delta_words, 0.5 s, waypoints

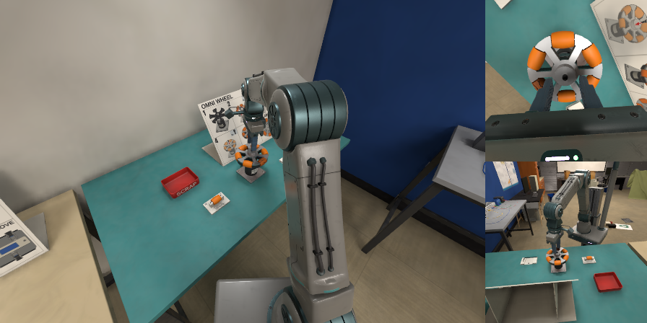R 38 456 593, 0 100 1, -25 -1 97, 40. Base. Head -2 43. Camera 622, 0 68 73, 100 0 0

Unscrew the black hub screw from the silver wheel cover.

R left 1 down 8 near 2 cw 55 tipleft 1 close 17 E500500
